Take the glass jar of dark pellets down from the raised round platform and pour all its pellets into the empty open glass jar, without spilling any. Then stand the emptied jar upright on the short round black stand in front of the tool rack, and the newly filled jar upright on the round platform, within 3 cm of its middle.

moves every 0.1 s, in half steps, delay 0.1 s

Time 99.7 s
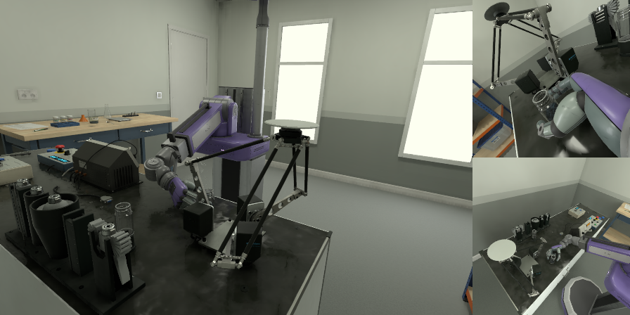C516 R482590439592538505505500400058t515511622i523585623m506583623r491531578l482532570e442566486

Rt500503500i500499500m500495500
Ri500499500m500495500
Rt500502500i500499500m500494500
Rt500502500m500495500
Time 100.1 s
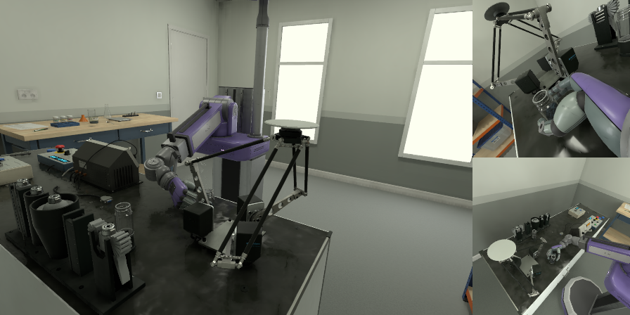C516 R482590439592538505505500400050t516515622i523584623m506577623r491531578l482532570e442566486

Rt499502500i500499500m500494500
Rt499502500m500494500
Rt500502500m500494500
Rt500503500i500499500m500494500
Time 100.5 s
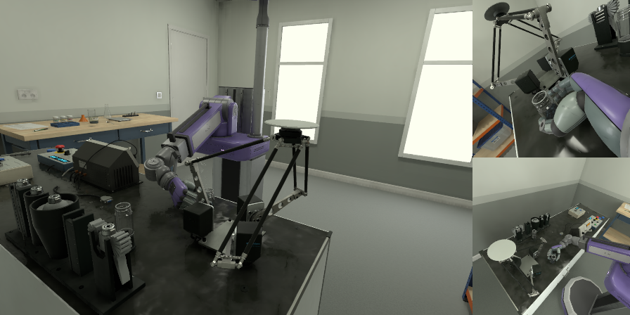C516 R482590439592538505505500400044t515517622i523583623m506569623r491531578l482532570e442566486

Rt500499500m500499500
hold
Rt500499500
hold
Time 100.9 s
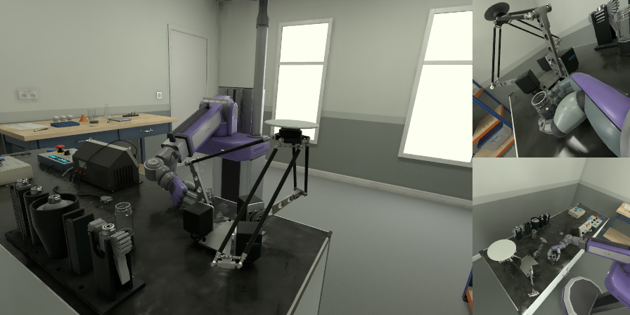C516 R482590439592538505505500400044t515516622i523582623m506569624r491531578l482532570e442566486

hold
Rt501509499m500495498r500500499
Rt502520496i500494500m500489496r500499496l501499497
Rt503530491i499488500m499484494
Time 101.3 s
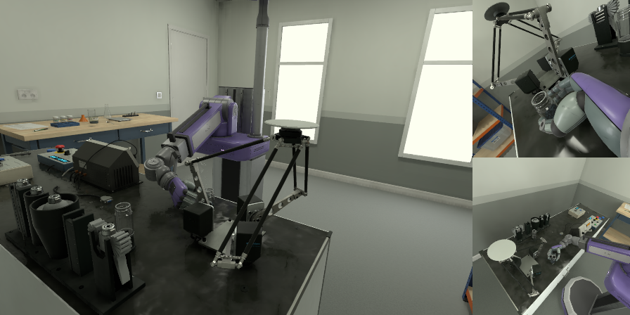C516 R482590439592538505505500400042t515518622i523582623m506568623r491531578l482532570e442566486

Rt502528491m499483493r500499496l502499496
Rt501530490i499487498m499476491r500499496l502500496
Ri500489498m499472490r500499496l502500496
Rt499529490i500490498r500499496l501499496
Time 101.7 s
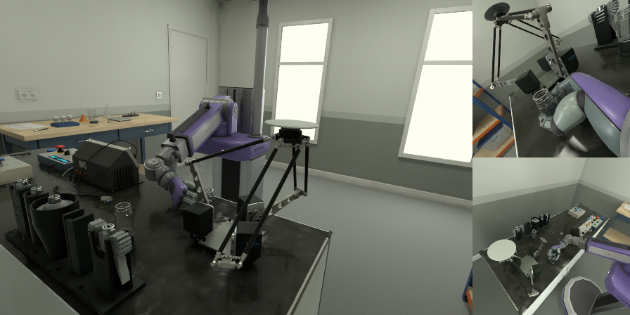C516 R482590439592538505505500400033t517523622i523572623m507570624r491530574l483531565e442566486

Rt501533488i499491498m499475491r500499496l501499496
hold
Ri499490498r500499496l500500497
hold
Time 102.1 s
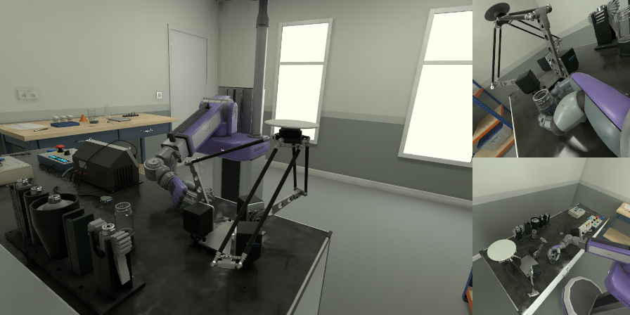C516 R482590439592538505505500400033t518522622i523571623m506569625r492529570l484530560e442566486

Rm498475490r500499496l500500498
hold
Rr500500496l500501499
hold
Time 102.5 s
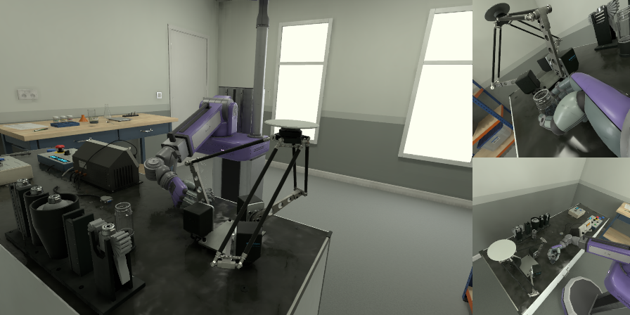C516 R482590439593538504505500400032t518522622i522571623m502568625r492528567l484530558e442566486

hold
hold
hold
hold
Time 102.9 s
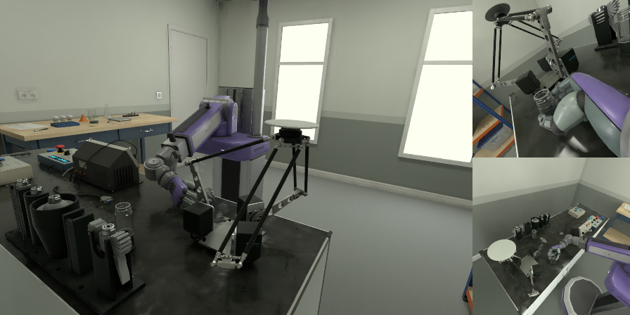C516 R482590439593538504505500400032t519522622i522571623m502567625r492528565l483531557e442566486

hold
hold
hold
hold
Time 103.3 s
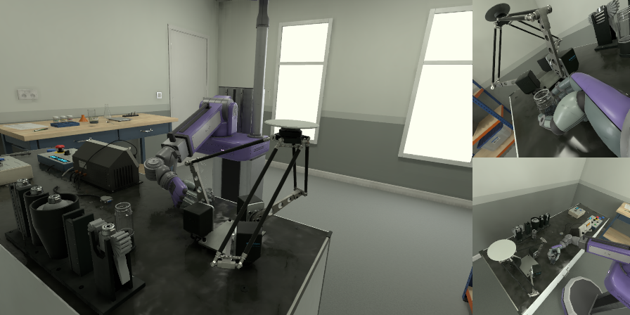C516 R482590439593538504505500400032t519522622i522571623m502567625r492528565l483531557e442566486

hold
hold
hold
hold
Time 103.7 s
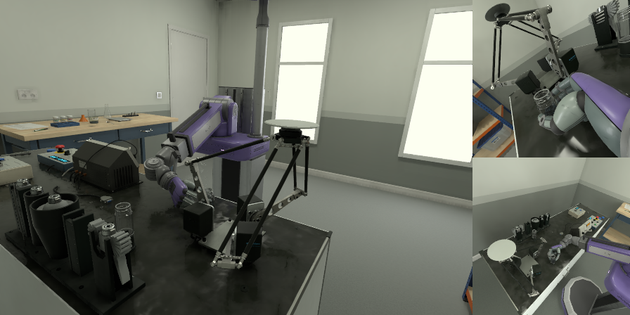C516 R482590439593538504505500400032t519522622i522571623m502567625r492528565l483531557e442566486

hold
R499496501
R501486501
R508470500501498499500
R518450499503496497500
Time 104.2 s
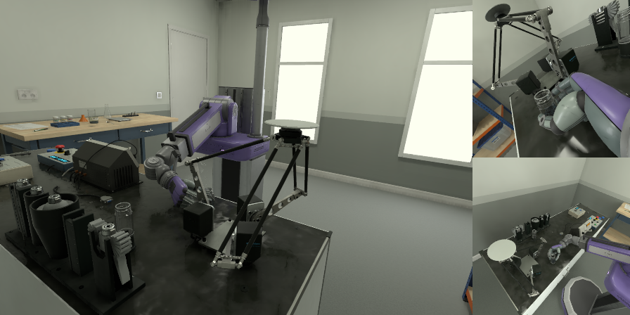C516 R482588439592538505505500400032t519522622i522571623m501567625r492528565l483531557e442565486

R533430499503492494500
R545416498503490494500
R558406497503488492500
R564400494503488492500
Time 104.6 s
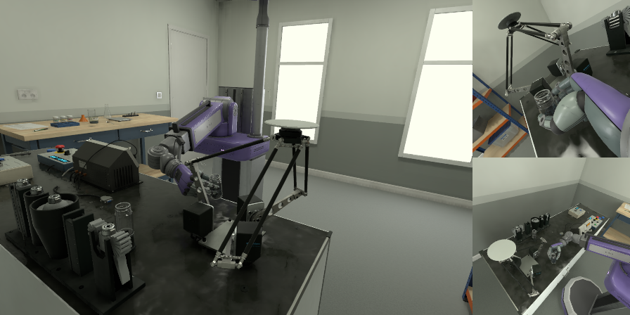C516 R489575438593535510510502401032t519522622i522571623m501567625r492528565l483531557e445556484

R564398491503490492500
R561396488502492493500
R557394481
R554394475497498497500
